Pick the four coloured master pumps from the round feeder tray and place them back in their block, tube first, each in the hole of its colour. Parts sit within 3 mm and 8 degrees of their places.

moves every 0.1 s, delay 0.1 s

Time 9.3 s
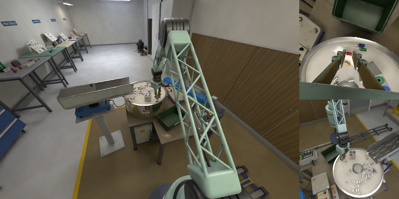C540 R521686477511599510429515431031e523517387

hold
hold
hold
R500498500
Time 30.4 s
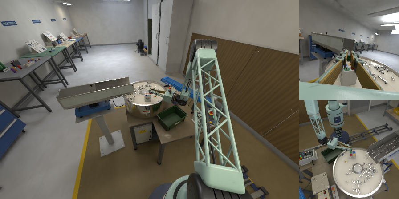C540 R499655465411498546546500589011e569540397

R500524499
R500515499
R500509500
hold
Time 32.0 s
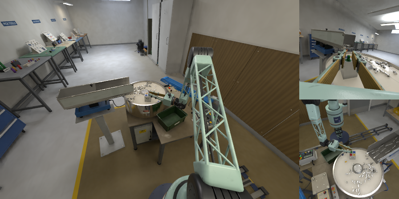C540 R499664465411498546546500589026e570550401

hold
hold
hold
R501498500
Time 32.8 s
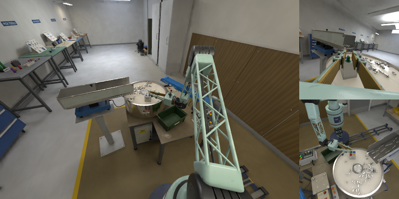C540 R501662464411499546546500589026e571548400

R513491503496483493500
R514497508495476488500
R513504513494473483500
R513507516494473479500
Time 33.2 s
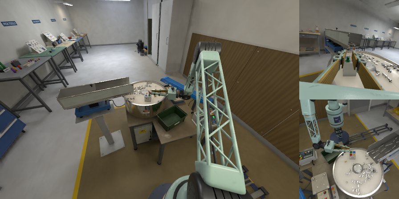C540 R506659465403512519520502598026e576543397

R512508517495475477500
R510508518497477474500
R508507519499478471500
R506507520501481468500
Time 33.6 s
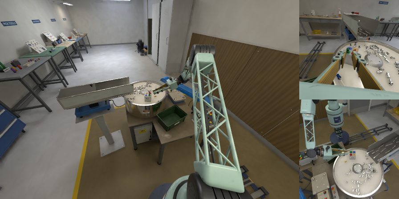C540 R511663472413545482484508598026e571546399

R504508521504483466500
R500509520508486465500
R495512519511489464500
R493516514515492464500
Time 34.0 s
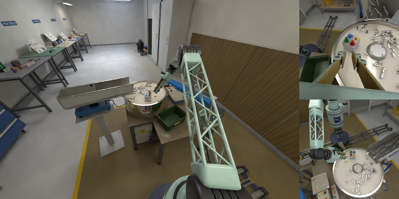C540 R513667480449580468466516593026e553547402

R494521509519494464500
R496519504521496468500
R496516502522497474500
R497512500518498481500
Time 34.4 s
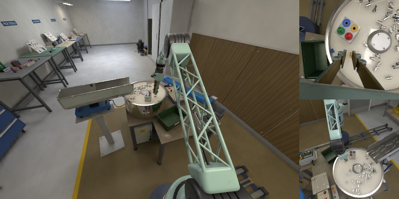C540 R512675485491599487465509593026e531532396

R497506499512499488500
R498503499506499493500
R499502498
hold
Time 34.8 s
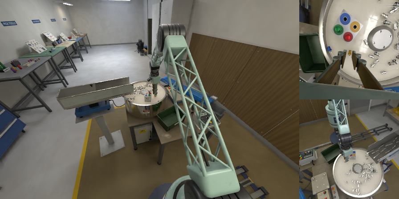C540 R512678485505600501464501593026e521523390

hold
hold
R500501500
hold
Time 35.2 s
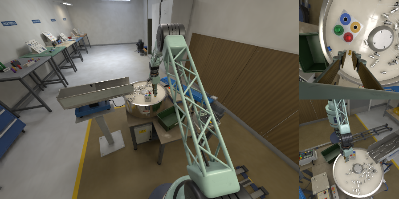C540 R512678485506600502464501593026e520522389

hold
R500501500
hold
hold
hold
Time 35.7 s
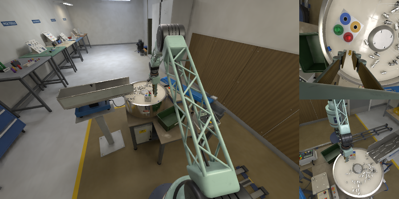C540 R512679485506600501464501593026e520523389

R500501501
R499503502500499500500
R499506502
R499509502
R499514501
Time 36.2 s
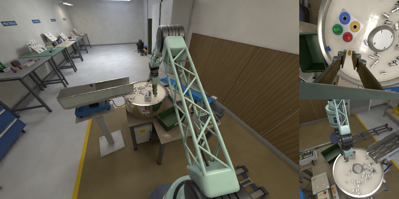C540 R511680485506600501464501593026e520524390

R499517501
R500514500501499500500
R500509500
R500505500
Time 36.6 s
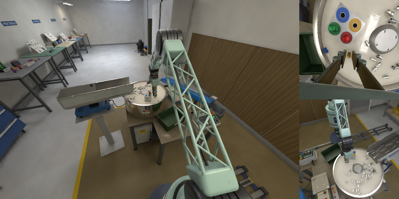C540 R511686485506600501463501593026e520528392

R500504500
hold
R500500500500500500490
R500500500500500500486
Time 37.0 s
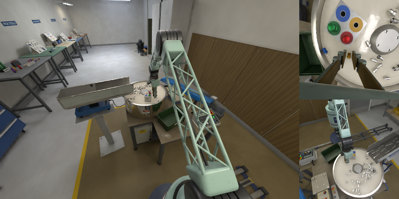C540 R511688486506600502463500593026e520529393

hold
hold
hold
hold
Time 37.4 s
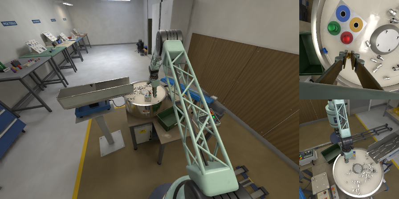C540 R511688486506600502463500593015e520528393

hold
hold
R500499500
hold
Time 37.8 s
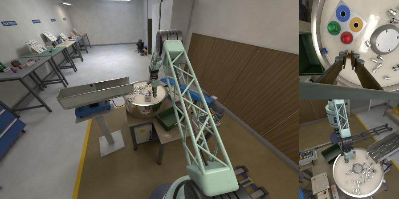C540 R511688486506600502463500593015e520528393

hold
hold
hold
hold
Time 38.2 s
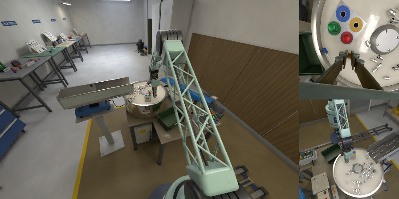C540 R511687486506600502463500593015e520528392

R500499500
R500496500
R500491500500499500500
R500486500500496498500
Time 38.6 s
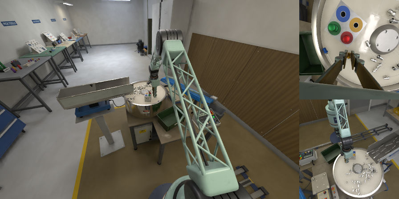C540 R511687486506600502463500593015e520528392

R500482500500490495500
R499479500500482491500
R499477499500474487500
R500478498500468484500
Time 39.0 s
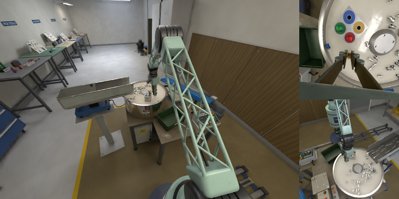C540 R511679485511599504449502586015e517523389

R499478498499465482500
R498478497497464481500
R498478497495463481500
R498477496494464481500
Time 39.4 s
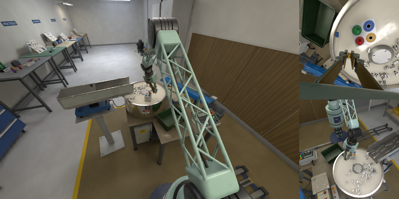C540 R511670484529595513416519551015e509516383

R497478495492464480500
R496478494491465479500
R495479492490466478500
R494479491490466478500
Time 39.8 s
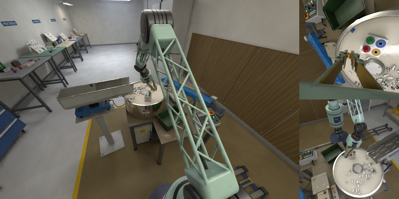C540 R511661482544587523411546498015e501510377

R493480492489467477500
R491481491488468476500
R490483491488470474500
R489483491488470473500
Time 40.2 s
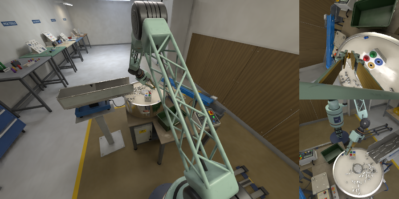C540 R508652479555576535442565451015e493505370

R486484491489472472500
R485485491489473471500
R482488493490474469500
R482490494490475468500
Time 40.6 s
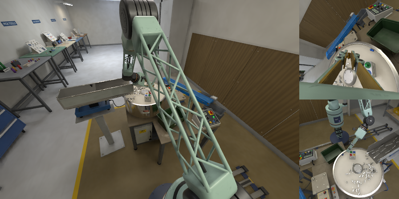C540 R502645475564559549496566425015e483504365

R479493495491477467500
R478496497492479466500
R477500500494480465500
R478504501496482465500
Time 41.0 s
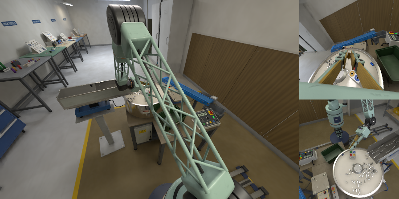C540 R494641473566538565550542424015e472510363

R482507501498484467500
R488510501499488472500
R493509501501492481500
R496506501501496489500
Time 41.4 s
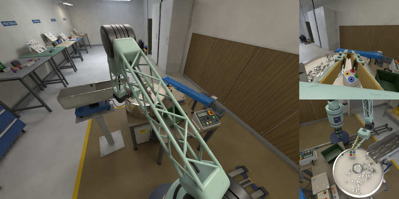C540 R486643474561513578578508437015e462524367

R499503501501498495500
R501502500500499498500
R501501500
hold
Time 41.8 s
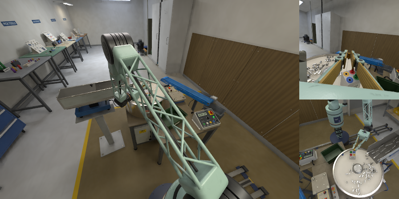C540 R485645474559506580581500441015e460530369

hold
R500504500
R500510500
R500520500
